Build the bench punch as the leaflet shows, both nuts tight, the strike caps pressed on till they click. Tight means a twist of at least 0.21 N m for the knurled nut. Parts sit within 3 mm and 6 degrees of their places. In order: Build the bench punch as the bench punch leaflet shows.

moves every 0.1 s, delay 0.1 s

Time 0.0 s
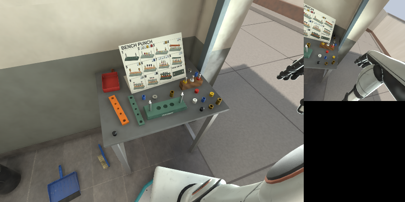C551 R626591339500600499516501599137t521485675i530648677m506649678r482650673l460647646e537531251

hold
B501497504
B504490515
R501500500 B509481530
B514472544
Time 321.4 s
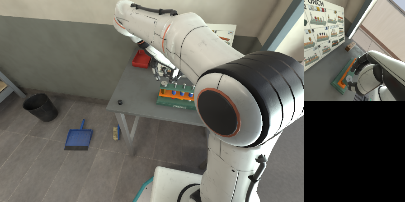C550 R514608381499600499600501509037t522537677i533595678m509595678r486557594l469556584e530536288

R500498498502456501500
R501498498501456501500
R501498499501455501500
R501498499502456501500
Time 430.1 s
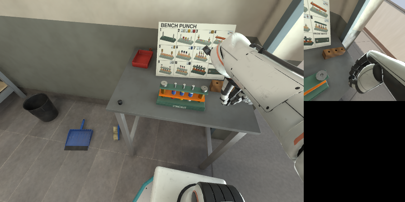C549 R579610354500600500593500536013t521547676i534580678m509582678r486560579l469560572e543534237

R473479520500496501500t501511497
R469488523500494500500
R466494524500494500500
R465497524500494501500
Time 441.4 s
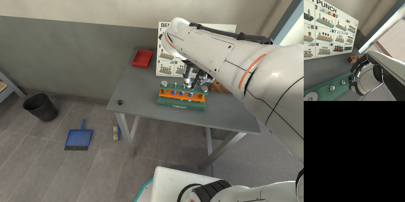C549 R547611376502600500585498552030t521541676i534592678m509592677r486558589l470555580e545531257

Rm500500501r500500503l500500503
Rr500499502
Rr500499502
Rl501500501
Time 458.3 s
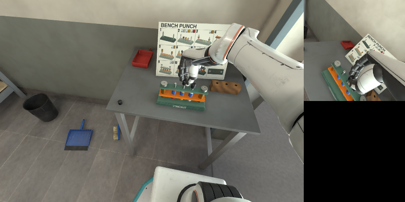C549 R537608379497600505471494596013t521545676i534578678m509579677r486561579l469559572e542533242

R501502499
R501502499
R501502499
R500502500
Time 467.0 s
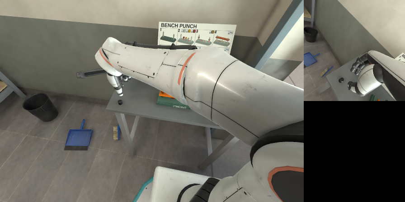C549 R460622374501600499472501596036t521538677i534595678m509596678r486557594l470555585e538531269

R498532499
R502523499
R503515499
hold
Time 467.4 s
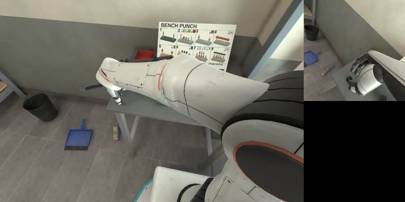C551 R460634368501600499473501596036t521538677i534595678m509596678r486557594l470555585e535530266

hold
R501499500
hold
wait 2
R501501500
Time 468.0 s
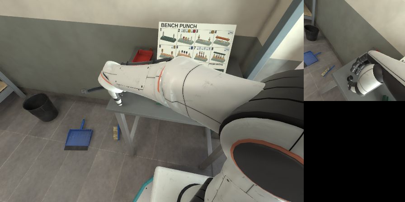C549 R457637374500600499472501596036t521538677i534595678m509596678r486557594l470555585e533532273

R501504500
R501506500
R501507500
R501506500
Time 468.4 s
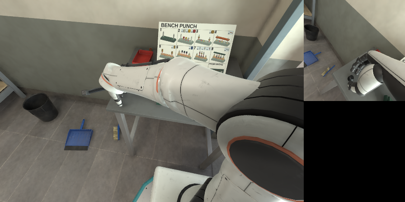C549 R457639374500600499472501596036t521538677i534595678m509596678r486557594l470555585e533532274

R501505500
R501503499
R501501499
hold
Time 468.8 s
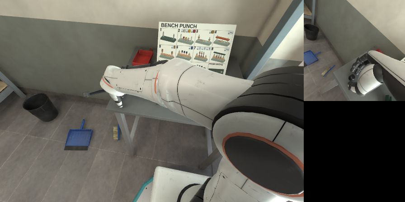C549 R457642374500600499472501596036t521538677i534595678m509596678r486557594l470555585e532532275

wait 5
R501499499
hold
hold
hold
Rt500505500i500495500m500496500
hold
R501499499t500505500i500495500m500496500
Rt500504500i500495500m500496500
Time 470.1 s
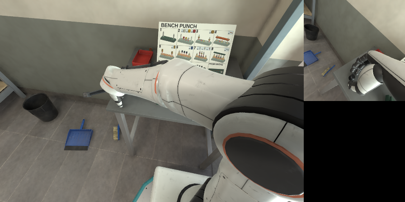C549 R457642374500600499472501596030t521542677i534591678m509593678r486557594l470555585e532532275

Rt500504500i500495500m500496500
Rt500504500i500494500m500496500
Rt500504500i500494500m500496500
Rt500504500i500494500m500496500
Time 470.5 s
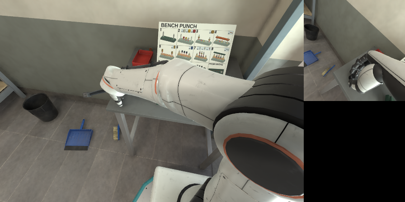C549 R457642374500600499472501596019t522546677i534585678m509588678r486557594l470555585e532532275

Rt500499500i499499500m500496500
Ri499500499m500496500
Rm500496500
Rm500496500
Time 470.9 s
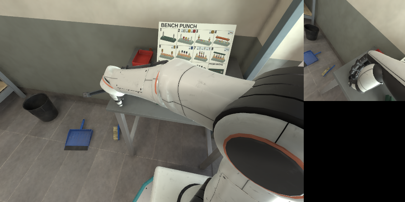C549 R457641374500600499472501596016t521546677i534583679m508583678r486557594l470555585e532532275

Rt500505499i500497500m500500499
Rt501510498i500496499m500499499r500501497l500501497
Rr500500496l501500496
Ri499496499m500497499r500500496l501501496
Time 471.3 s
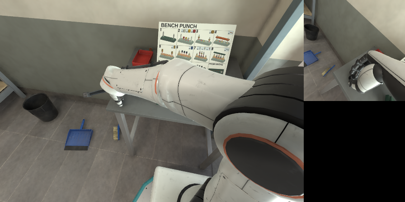C549 R457642374500600499472501596014t521547677i534582678m509582677r486557593l470555584e532532275

Rt500508498i499495499r500500496l501501496
Rm500496498r500500496l501501496
Ri499495498r500501496
Rr500501496l500501497
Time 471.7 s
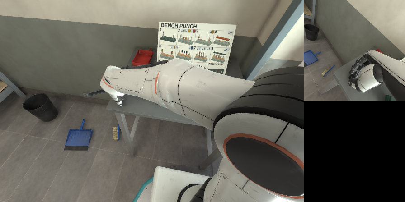C549 R457642374500600499472501596013t521548677i534582678m509582678r486557587l470557579e532532275

Rt501508498r500501496l500501497
hold
Rm500497499r500501496l500501497
R500494499
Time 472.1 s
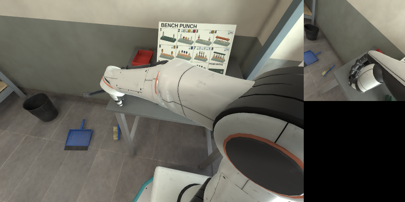C549 R457642374500600499472501596013t521548677i534582678m509582677r486558583l470558575e532532275

R500483499
R504470500r499502499l500501499
R510461501
R518460502
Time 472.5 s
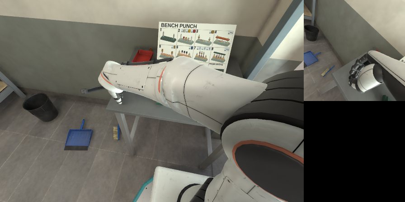C551 R461633368500600500473500596013t521548677i534582678m509582678r486559580l469559573e536530265

R529465503t501510497i499495498m500496498r500501499
R536470504t502511497i499494498m500495498
R538472504t502512496
R539472503
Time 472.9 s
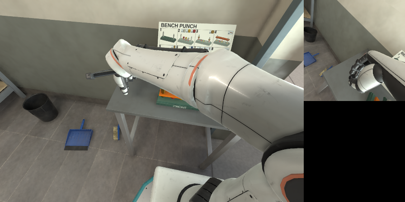C549 R469620376500600500472500596013t521548677i534582678m509582677r486561579l469560572e542530264

R539473503t501511497
R539473504i498493498
R540474504
R542479503
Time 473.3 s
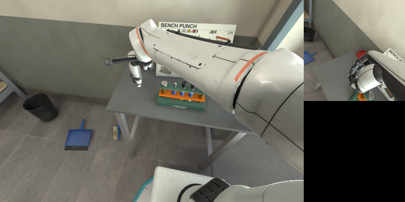C549 R485608378499600500472500596012t522549676i534582678m509582677r486561579l469560572e547531256

R545486503
R546493502
R548497501
R548498501
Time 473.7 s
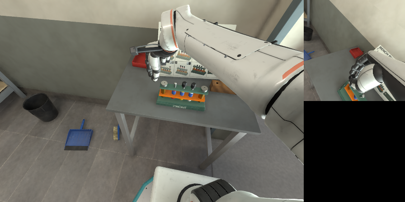C549 R504602379499600500471500596012t522549676i534582678m509582677r486561579l469560572e548531249

R548499501
R540504501
R528512500
R516516500
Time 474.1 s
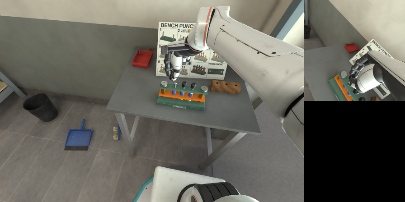C549 R523602380499600500471500596012t522549676i534582678m509582677r486561579l469560572e545532246

R507515500
R501509500501500499500
R500504499t501507498i499495498m500497499
hold
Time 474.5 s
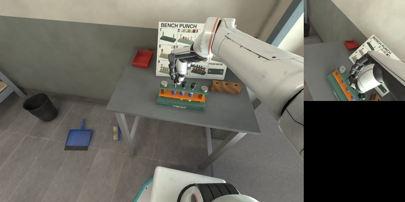C549 R527608380500600500472500596012t522549676i534582678m509582677r486561579l469560572e545532246

hold
R500499500
hold
hold
hold
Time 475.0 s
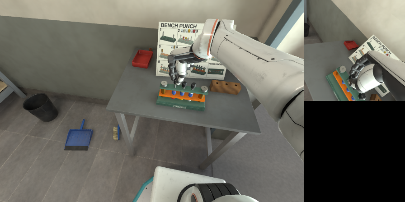C549 R527608380500600500472500596013t522548676i534582678m509582678r486561579l469560572e545532246

R500500499499500500500
hold
R500501500499500500500
R500502500
hold
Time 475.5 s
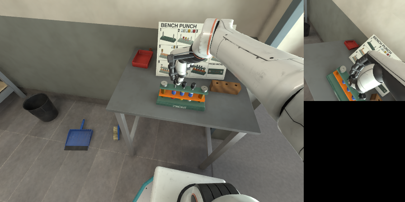C549 R527609380500600499472501596013t522548676i534582678m509582678r486561579l469560572e545532247

R501502499
R501502499
R501502500
R501502500
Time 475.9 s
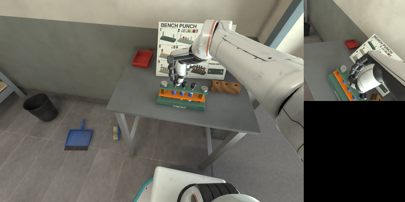C549 R527610380500600499472501596013t522548676i534582678m509582678r486561579l469560572e545532247

R501502499
R500501499
hold
hold
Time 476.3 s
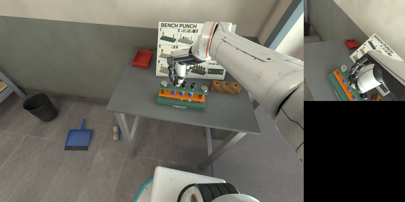C549 R527610380500600499472501596013t522548676i534582678m509582678r486561579l469560572e545532247

hold
R501500500t501514496i498492498m499494497r500500501l500499501
R501501500t502522493i498489496m499490495
Rt502523492i498488496
R500501500t502523492i497487495m500490495r499501499l501500500
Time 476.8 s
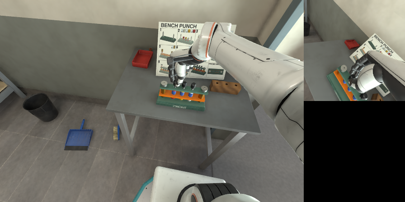C549 R527611380500600499472501596011t522549676i534582678m508581677r486561580l469559573e545532248

R500501500
R500501499l501501499
hold
hold
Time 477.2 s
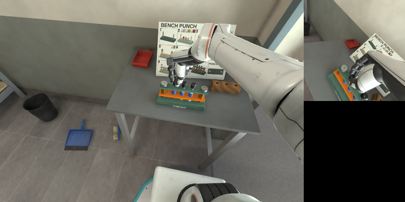C549 R527611380500600499472501596011t522549676i533582678m509581677r485561580l469559573e545532248

R501500500
hold
hold
hold
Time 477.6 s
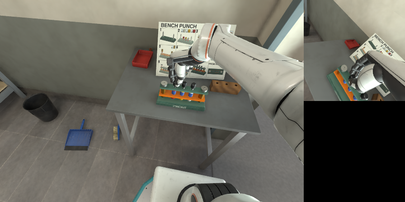C549 R527611381500600499472501596011t522549676i533582678m509581677r485561579l469560572e545532248

hold
R500501499
R500502498
R500503498t502524492i498486495m499489496
R501504499t502527490i497485494m499488495
R501506499t503531488i497483493m499486494
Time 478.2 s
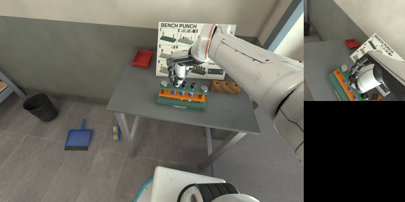C549 R527612380500600499472501596011t522549676i534581678m509581677r485561579l469560572e545532247

R500507499t503532487i496483493
R500508499
R500509499
hold
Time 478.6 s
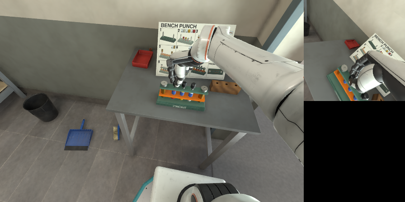C549 R527612381500600500472500596010t521550676i533581677m508581677r485561579l469560572e545532248

hold
hold
R501510498
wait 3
R501508499
R501505499
R501503499
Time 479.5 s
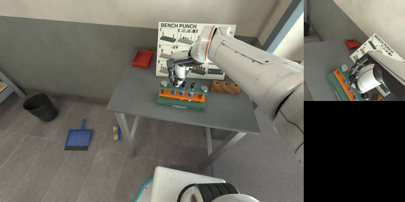C549 R527612381500600500472500596010t521550676i533581677m508581677r485561579l469560572e545532248

R501501499
R500499499
R500498499
R501497499t503530489i497485495m500487494
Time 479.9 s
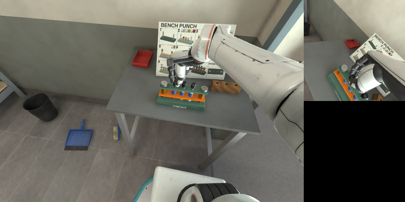C549 R527612380500600499472501596010t521550676i533581677m508581677r485561579l469560572e545532247

R501496499t502523492i498489496m500491496
Rt503526491i498487496m500489495
Rt503530489i497484494m500487494
Rt504533487i496483494m500485493
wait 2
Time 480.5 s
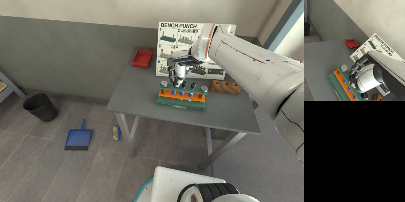C549 R527611380500600499472501596010t522550676i533582678m509581677r485561579l469560572e545532247

R500499499t501517495i499491497m499492497
R501500499t499500500i501500500m499500500l500500501
R501501499t500499500i500501500m500501500l500500501
Rt500499500i499502500m501502500l501500500
Rt500499500i499502500m501502500l501500500
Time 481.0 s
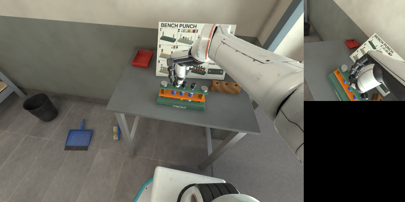C549 R527612380500600499472501596014t521548677i534583678m508583678r485561580l468560573e545532247

Rt500498500i500503500m500503500
Rt500492500i500509500m500509500r500497504l501497503
Ri500510499m500510500r500498504l500499505
Rt500496500i500506500m500506500r500497509l500499506
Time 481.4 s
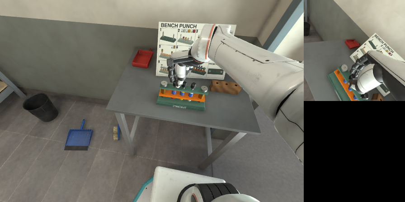C549 R527612380500600499472501596029t521541677i534591678m509591678r485559583l469557575e545532247

Ri500501500r500500506l501499503
R500497499t500498500i500501500m500502500r500499504l502497505
R501488499t500493500i500506500m500507500r500500503l502498504
R503477499r500500503l501499505
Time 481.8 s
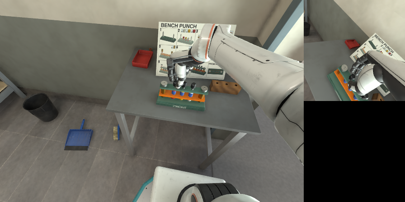C549 R527611380500600498472501596033t521540677i534594678m509594678r486558589l470556580e545532247

R510467497i500505500r500500503
R519463494r500500503
R531471489r500499502
R541483486
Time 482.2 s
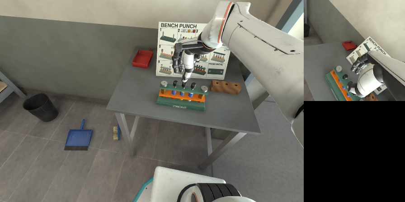C549 R533597378500600499472501596045t521534677i534600678m509600678r486558593l470555584e544532244

R546489485
R546490485
R547489484
R545489485
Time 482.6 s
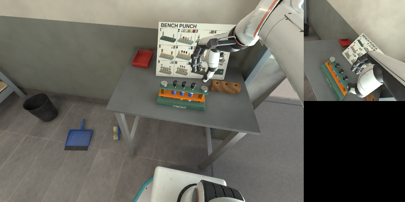C549 R552592372499600500471500596045t521533677i534600678m509600678r486557594l470555584e539533241

R539491487
R532494490
R523495493
R515497495
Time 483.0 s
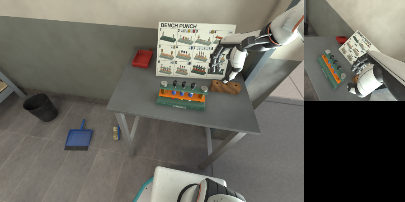C549 R568588367499600500471500596045t521533677i534600678m509600678r486557594l470555584e535533244

R508499497
hold
hold
hold
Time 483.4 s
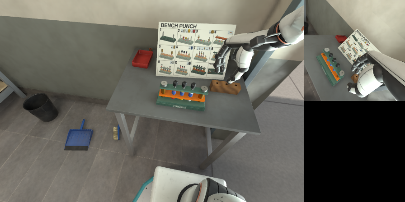C549 R570588366500600499472501596045t521533677i534600678m509600678r486557594l470555584e534533244

hold
hold
hold
R500500500
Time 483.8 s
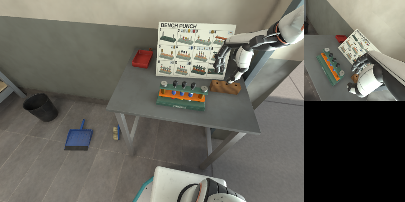C549 R570588366500600499472501596045t521533677i534600678m509600678r486557594l470555584e535533244

hold
R500500500
hold
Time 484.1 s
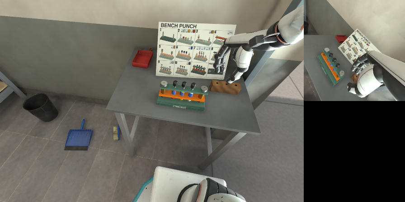C549 R570588366500600499472501596045t521533677i534600678m509600678r486557594l470555584e535533244

hold
hold
hold
hold
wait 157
done
